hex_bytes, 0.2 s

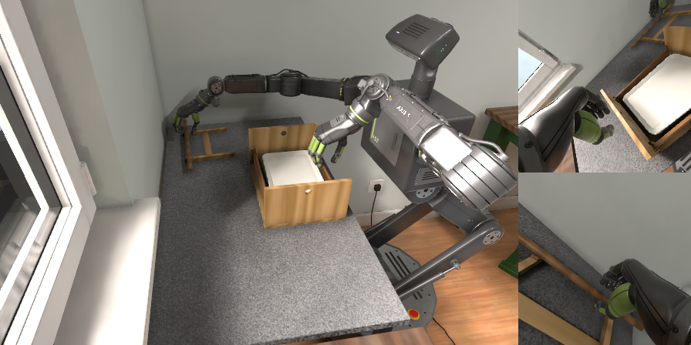R -300 716 1265, -17 98 -4, -94 -18 -30, 30, tips 15 24 124, 21 70 125, 4 70 125, -13 70 122, -27 72 109. L 174 528 786, 0 100 0, 100 0 -3, 21, tips 15 -29 125, 21 -65 125, 4 -64 125, -12 -65 121, -27 -67 109. Base. Camera 763, -1 59 81, 100 1 0

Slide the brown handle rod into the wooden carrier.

8047F58817F07FB81AAD0800800800800800800800800800800800800800800800800800800800800800C7A800800800800800800800800800800800800800800800800800800
